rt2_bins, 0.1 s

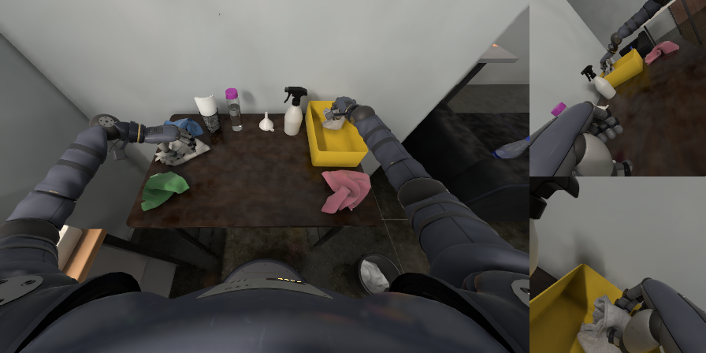R 789 -313 777, 43 0 -90, 90 0 43, 16, tips 14 33 124, 21 64 126, 4 64 125, -13 60 122, -27 61 109. L 545 290 803, 10 -30 -95, -33 89 -32, 40, tips 15 -19 124, 21 -75 126, 4 -75 126, -13 -75 121, -27 -77 109. Base. Head 0 57. Camera 120 0 1301, 54 0 -84, 0 -100 0

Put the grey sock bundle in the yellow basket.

0 122 128 123 128 132 128 251 128 128 128 128 128 128 128 128 128 128 128 128 128 128 128 128 128 128 128 128 128 148 128 128 128 128 128 128 128 128 128 128 128 128 128 128 128 128 128 128 128 128
